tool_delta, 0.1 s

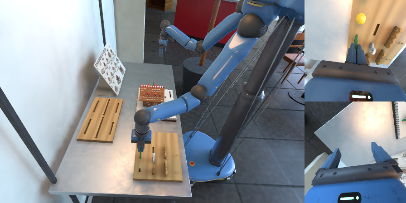R 128 633 1387, 0 100 0, -33 0 -94, 94. L -6 767 525, -1 100 -1, 100 1 -1, 7. Base. Camera 872, 4 65 76, 100 -7 0

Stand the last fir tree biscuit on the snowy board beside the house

R500500500 L507499474502500500493 B500500500
